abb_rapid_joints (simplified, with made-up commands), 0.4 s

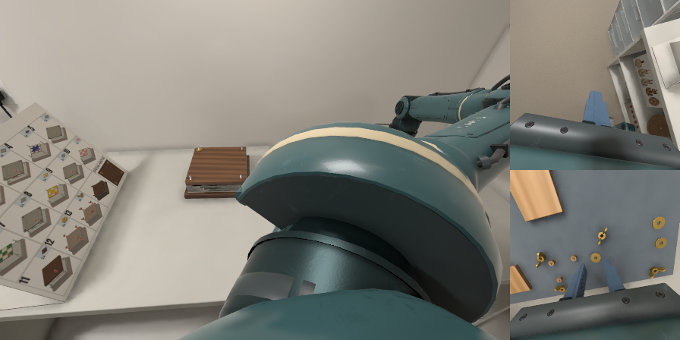R joints 79 131 -112 67 110 -66 -100, -62 -740 57, 0 0 -100, 49 -87 0, 32. L joints 96 67 -87 128 -102 84 61, 428 251 203, 37 -1 -93, -1 -100 0, 0. Torso joints 357. Base. Head -64 40. Camera 66 -76 515, 33 -69 -64, -90 -43 0
T_ROB_R: MoveAbsJ [79.1,131.4,-111.8,67.0,109.9,-65.9,-99.7], v10, fine, tool0;
T_ROB_R: g_MoveTo 31.6;
T_ROB_L: MoveAbsJ [95.8,66.6,-87.4,127.8,-102.4,84.0,61.5], v10, fine, tool0;
T_ROB_L: g_MoveTo 0.0;
Set_torso [357.5];
Set_base [0.0,0.0,0.0];
Set_head [-64.3,40.0];

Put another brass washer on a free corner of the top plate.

T_ROB_R: MoveAbsJ [83.8,129.6,-117.4,63.8,109.4,-63.4,-101.0], v80, fine, tool0;
T_ROB_R: g_MoveTo 32.0;
Set_base [0.0,0.1,0.0];
